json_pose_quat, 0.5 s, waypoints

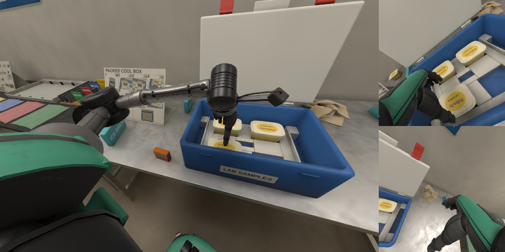R 546 -211 1332, 0 0 -100, 100 0 0, 96, tips 15 -12 123, 21 106 124, 4 106 125, -13 107 122, -28 104 102. L 447 143 979, -4 -6 -100, -95 -31 6, 89, tips 15 5 125, 21 -98 126, 4 -99 126, -13 -99 122, -27 -97 106. Base. Head 35 35. Camera 134 51 1287, 58 47 -66, 57 -82 -8
{"right": {"position": [0.546, -0.211, 1.332], "rotation": [0.000, -0.707, -0.707, 0.000], "gripper": 0.096, "thumb": [0.015, -0.012, 0.123], "index": [0.021, 0.106, 0.124], "middle": [0.004, 0.106, 0.125], "ring": [-0.013, 0.107, 0.122], "little": [-0.028, 0.104, 0.102]}, "left": {"position": [0.447, 0.143, 0.979], "rotation": [0.035, 0.810, -0.586, 0.000], "gripper": 0.089, "thumb": [0.015, 0.005, 0.125], "index": [0.021, -0.098, 0.126], "middle": [0.004, -0.099, 0.126], "ring": [-0.013, -0.099, 0.122], "little": [-0.027, -0.097, 0.106]}, "base": [0.000, 0.000, 0.000], "head": [0.612, 0.612]}

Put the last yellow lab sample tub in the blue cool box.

{"left": {"position": [0.464, 0.148, 1.028], "rotation": [0.029, 0.811, -0.585, -0.021], "ring": [-0.012, -0.100, 0.122], "little": [-0.028, -0.099, 0.105]}}
